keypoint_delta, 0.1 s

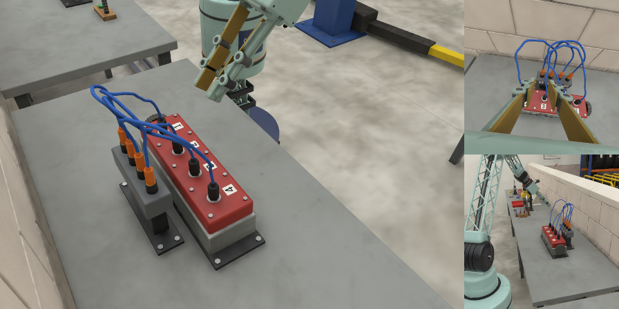R -39 412 620, -55 75 -36, -54 0 84, 36. Camera 798, 0 70 72, 100 0 0

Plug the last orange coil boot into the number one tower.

R517474511499501503500501503
